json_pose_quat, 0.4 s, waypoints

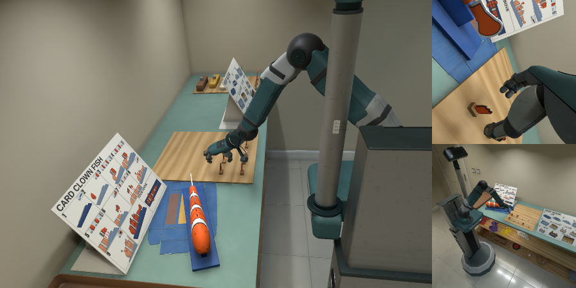R 342 530 906, 46 8 -88, -5 100 6, 63, tips 15 8 124, 23 86 125, 6 86 125. Base. Camera -704 297 1637, 83 19 -52, 17 -98 -9
{"arm": {"position": [0.342, 0.530, 0.906], "rotation": [0.239, -0.018, 0.970, 0.035], "gripper": 0.063, "thumb": [0.015, 0.008, 0.124], "index": [0.023, 0.086, 0.125], "middle": [0.006, 0.086, 0.125]}, "base": [0.000, 0.000, 0.000]}

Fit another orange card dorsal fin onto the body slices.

{"arm": {"position": [0.349, 0.528, 0.901], "rotation": [0.241, -0.017, 0.970, 0.036], "gripper": 0.062, "middle": [0.006, 0.085, 0.125]}, "base": [-0.001, 0.000, 0.000]}
